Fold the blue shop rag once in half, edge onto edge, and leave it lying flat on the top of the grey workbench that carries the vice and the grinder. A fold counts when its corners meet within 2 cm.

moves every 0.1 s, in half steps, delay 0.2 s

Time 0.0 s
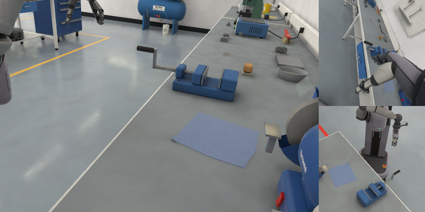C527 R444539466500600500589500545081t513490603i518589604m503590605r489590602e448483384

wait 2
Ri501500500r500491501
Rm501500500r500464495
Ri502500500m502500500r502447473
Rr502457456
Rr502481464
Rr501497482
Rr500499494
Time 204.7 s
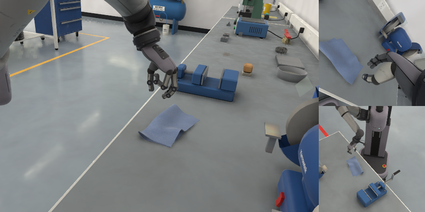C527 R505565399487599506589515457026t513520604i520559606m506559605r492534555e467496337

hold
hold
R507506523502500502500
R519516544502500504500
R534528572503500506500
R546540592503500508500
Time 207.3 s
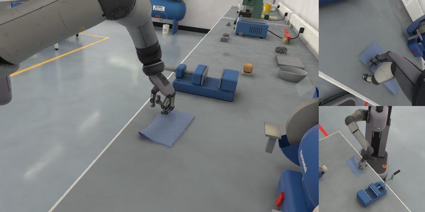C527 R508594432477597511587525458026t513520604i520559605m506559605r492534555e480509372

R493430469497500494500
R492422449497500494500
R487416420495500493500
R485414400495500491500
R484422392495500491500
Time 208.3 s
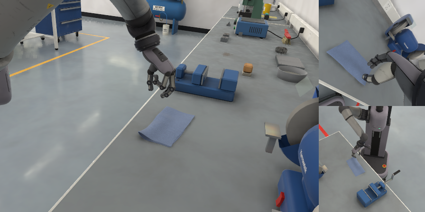C527 R505569409485599507589516457026t513520604i520559605m506559605r492534555e470495348

R495484469
hold
hold
R498498500
hold
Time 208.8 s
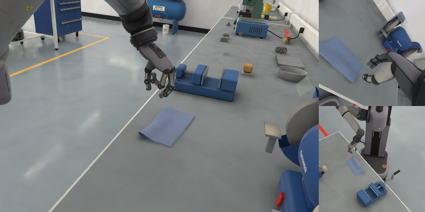C527 R504565399486599507589515457026t513520604i520559605m506559605r492534555e467495338

hold
R486514500502500502500
R472530503502500504500
R457554503503500508500
R453568503505500511500
R457576503505500513500
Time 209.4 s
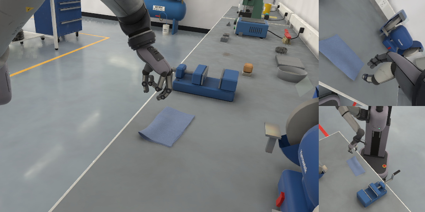C527 R502567399485599507589517457026t513520604i520559605m506559605r492534555e467495337

R466574502505500511500
R478564502505500509500
R486556502
R492550501
R496546502
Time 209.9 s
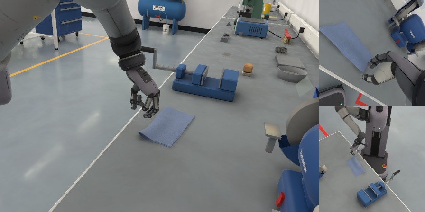C527 R495581400478597510587524458026t513520604i520559605m506559605r492534555e470498338

R498542502
R498538502
R498532502
R498528502
R500522500
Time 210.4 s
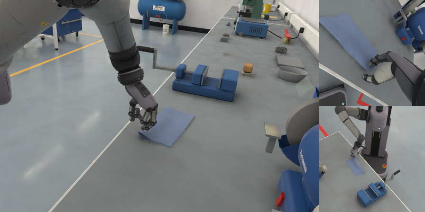C527 R495590400477597511587525458026t513520604i520559605m506559605r492534555e473501341

R500518502
hold
hold
R498490500498500498500
R500474500
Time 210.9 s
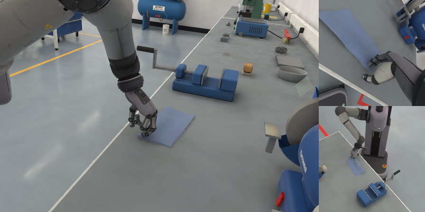C527 R495594400477597511587525458026t513520604i520559605m506559605r492534555e475503343

R502456500496500496500
R506442503497500494500
R512426501497500492500
R518414502497500492500
R526408501495500491500
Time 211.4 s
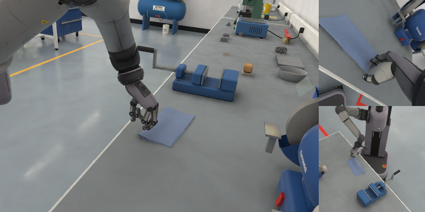C527 R495589399479597509588523458026t513520604i520559605m506559605r492534555e473501342

R530410499495500491500
R530420501
R526434501497500494500
R522446500
R518458500
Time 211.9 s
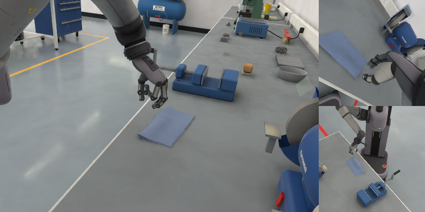C527 R501571399485599507589517457026t513520604i520559605m506559605r492534555e468496339

R512472501
hold
hold
hold
hold
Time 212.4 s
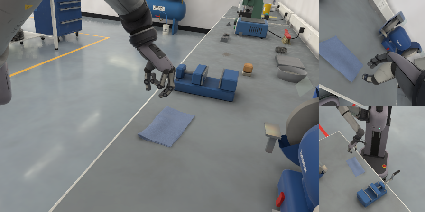C527 R504565399486599506589515457026t513520604i520559605m506559605r492534555e466494338

hold
hold
hold
hold
hold
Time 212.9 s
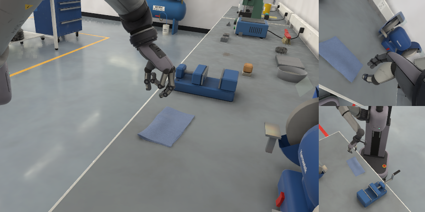C527 R504565399487599506589515457026t513520604i520559605m506559605r492534555e466494338

hold
hold
hold
hold
hold
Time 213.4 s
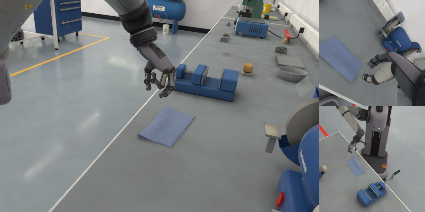C527 R504565399487599506589515457026t513520604i520559605m506559605r492534555e466494338

done
